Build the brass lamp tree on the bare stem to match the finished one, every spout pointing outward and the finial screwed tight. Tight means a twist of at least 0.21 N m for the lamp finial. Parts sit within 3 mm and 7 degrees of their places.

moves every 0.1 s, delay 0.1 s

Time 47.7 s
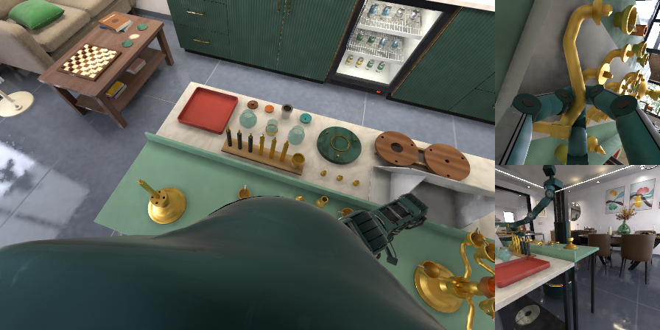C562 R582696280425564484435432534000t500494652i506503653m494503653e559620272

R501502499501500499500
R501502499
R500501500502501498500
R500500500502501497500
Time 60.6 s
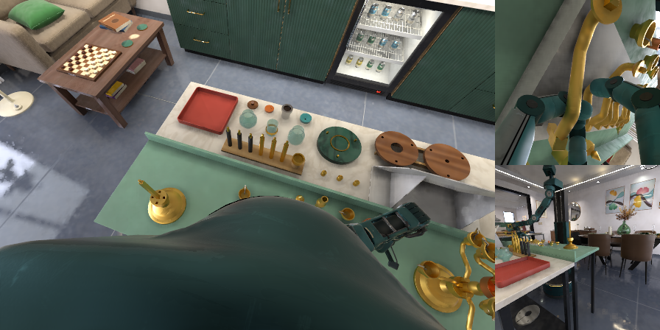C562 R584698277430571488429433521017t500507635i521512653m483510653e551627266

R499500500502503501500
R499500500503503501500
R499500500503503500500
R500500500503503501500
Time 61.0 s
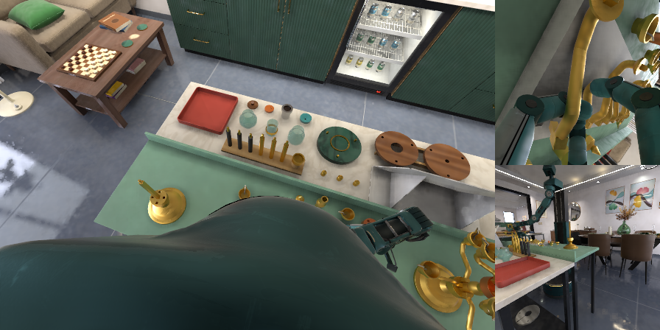C562 R583698277429570494430432522017t500507635i521512653m483510653e552628265

R500500500502503501500
R500500500502503501500
R500500500502503500500
R499500500502503501500
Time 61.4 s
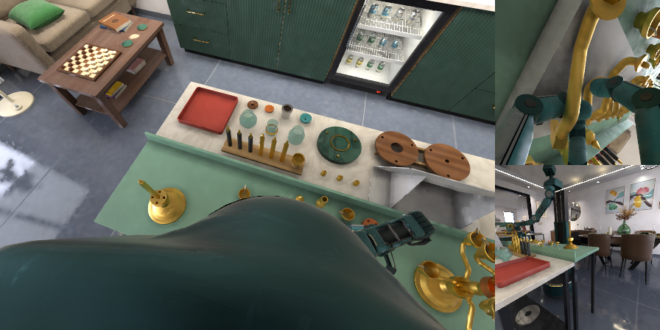C562 R583699278428570499432430523017t500507635i521512653m483510653e552628264

R499500500502503501500
R499499500502503501500
R499500500502502500500
R499500500502502500500
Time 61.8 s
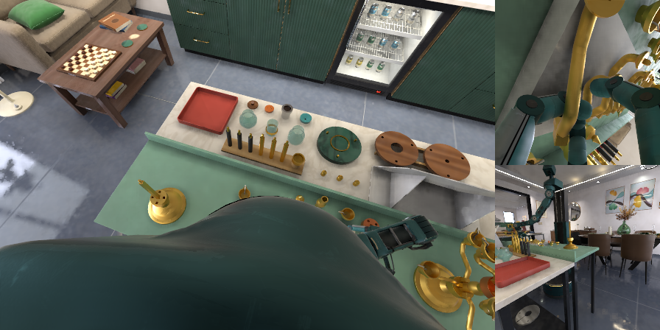C562 R583699278427569505434429523017t500507635i521512653m483510653e552628262

Rt500501500
hold
hold
hold
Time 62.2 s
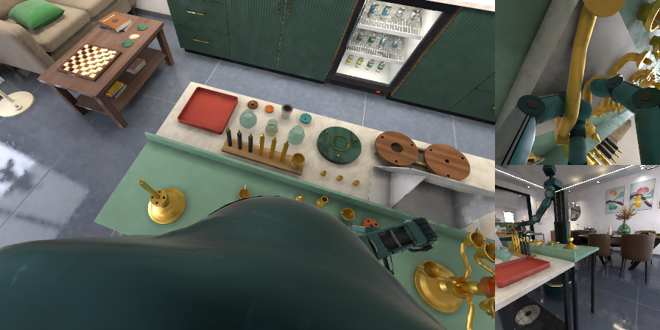C562 R583699278428569506434428523017t500507636i521512653m483510653e552628262

R500498500
R500496500
R501495500
R501495500
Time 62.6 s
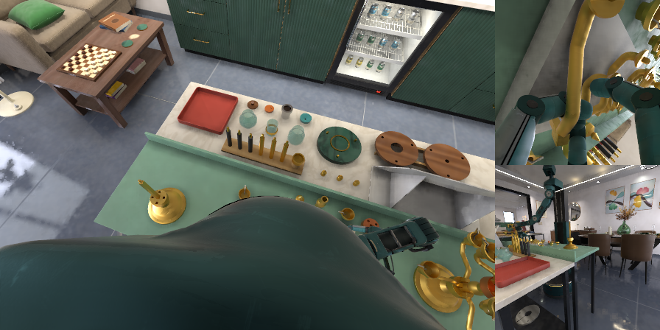C562 R583698278427569506434428523017t500507636i521512653m483510653e551628262

hold
hold
hold
hold
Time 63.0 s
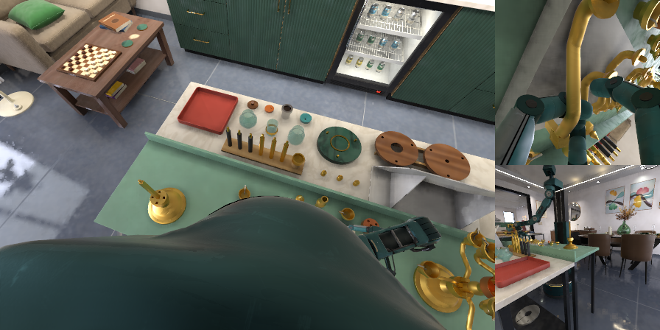C562 R583697278427569506434428523017t500507636i521512653m483510653e551629262

R500499500t500487516i495497500m505497500
Rt500486517
Ri495497500m505497500
Rt500496503i495497500m505497500
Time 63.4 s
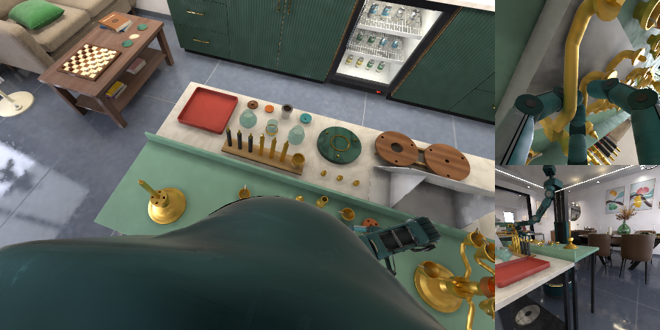C562 R583697278428569506434428523010t500495651i517510653m487508653e551629262

Ri495497500
Ri495497500
Rt500505499i498499499m502499499
Rt500497499i497498499m501500499
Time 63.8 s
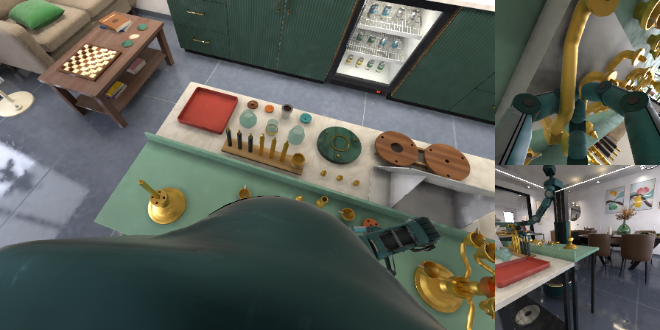C562 R583697278427569506434428523004t500493653i511507653m490505653e551629262

Rt500495500i498499500
Rt500494499
Rt500497500
hold
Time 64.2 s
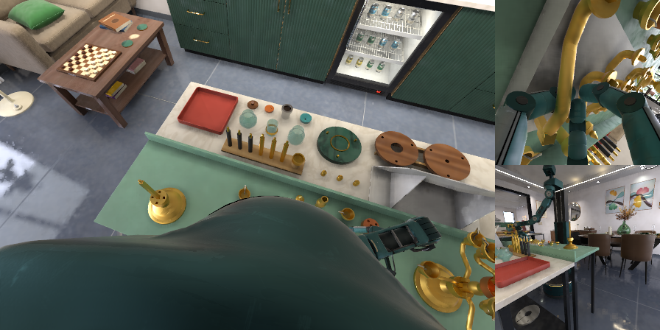C562 R583697278427569506434428523005t500488652i510506653m491505652e551629262

hold
Rt500501500
hold
Rt500502500
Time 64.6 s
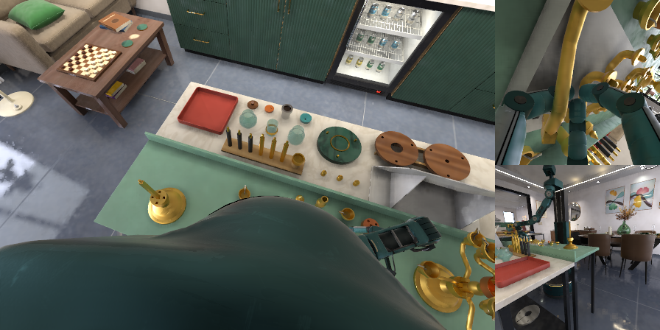C562 R583697278427569506434428523006t500487653i509505653m491505652e551629262

hold
Rt500502500
Rt500502499
Rt500502499
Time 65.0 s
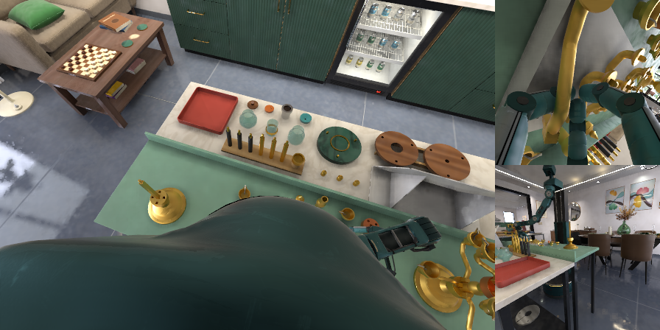C562 R583697278427569506434428523005t500489653i509505653m491505652e551629262

Rt500502499
hold
hold
R500499500501500499500
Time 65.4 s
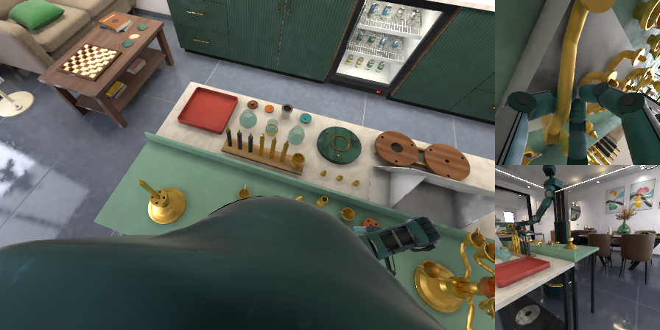C562 R583697278427569506434428523004t500490652i509505653m491505652e551629262

R500498500501500497500t500501500
R501498500500500495500
R501497500500499494500
R501497500501499494500
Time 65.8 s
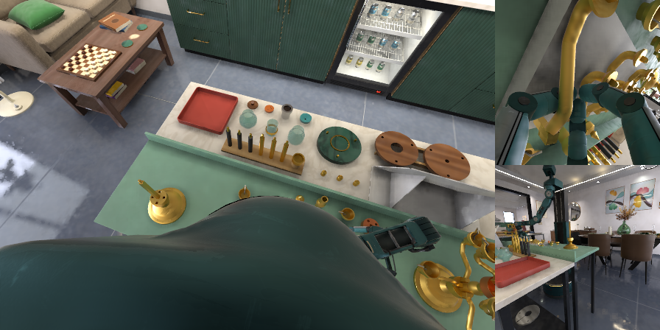C562 R583696278431572507431431523004t500490652i509505653m491505652e549630261

R501498500501499493500
R501499500501499492500
R501500500501499491500
R501500500501499491500
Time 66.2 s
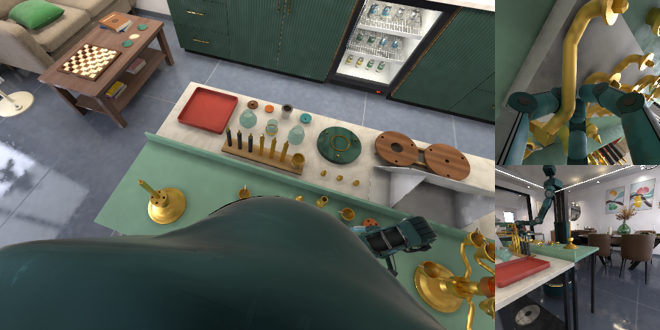C562 R584696278439579507424439521004t500490652i509505653m491505652e543634260

R500500501501499492500
R500500501501499492500
R501500501501500491500
R501501500501500491500
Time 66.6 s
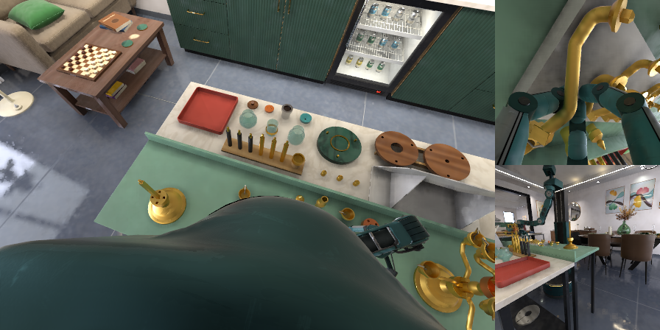C562 R585696278449586507416448519004t500490652i509505653m491505652e537637259

R501501500501499491500t500500499
R501501500501499491500
R501500500501499491500
R500500500501499492500t500501500
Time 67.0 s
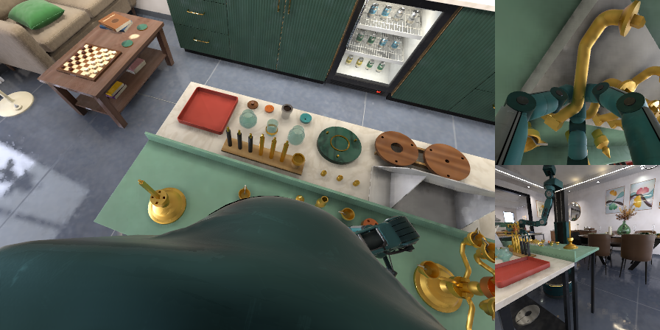C562 R586697278460591508410459518004t500489652i510506653m491505652e531640257

R500500500501499492500
R501500500501499491500i499499499
R501500500501499491500t500501500
R501500500501499491500
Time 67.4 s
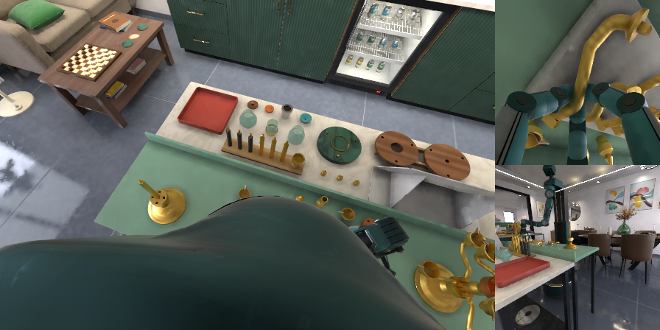C562 R586697278472596509406471516005t500489653i509505653m491505652e524642255

R501500500501499491500
R501500500501499491500
R501500500501499491500t500502499
R500500501501499492500i499499500
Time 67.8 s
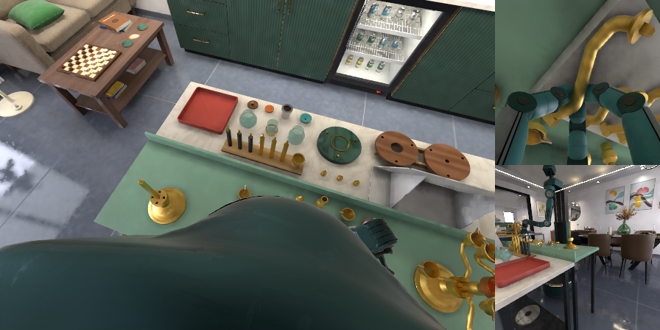C562 R587697278484598510403483514005t500489653i509505652m491505652e518643254

R500500501502499492500t500503499
R501500500502499491500
R501500500501500491500
R501500501501500492500t500502499i498499499
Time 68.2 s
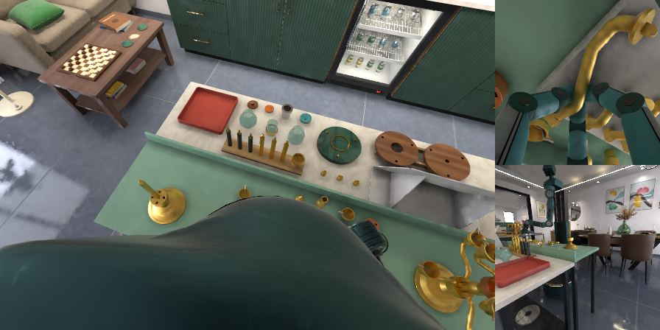C562 R588697278496599512401495512004t500490653i509505653m491505652e511644251

R500500501501499493500
R500500500500499495500
R500500500500499496500t500501499
R501500500501500496500
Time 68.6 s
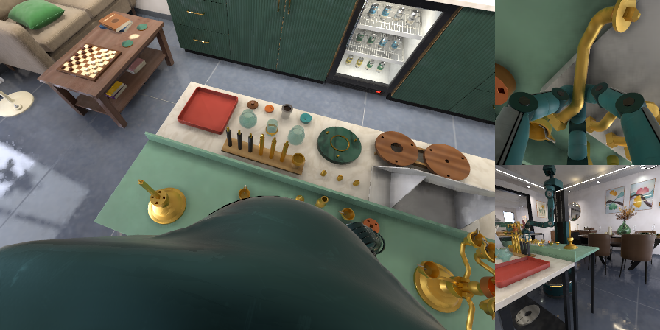C562 R588697279504599512401503512003t500490652i508505652m491505652e507645250

R500500500501500497500
hold
Ri501500500
hold
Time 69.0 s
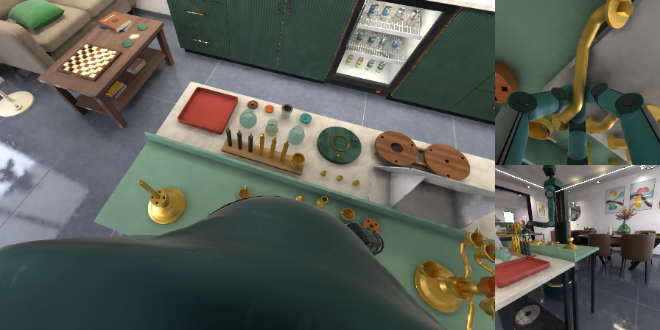C562 R588697279508599513401506512003t500490652i508505652m491505652e505645249

Rt500501500
hold
Rt500501500
Rt500500499
Rt500501499
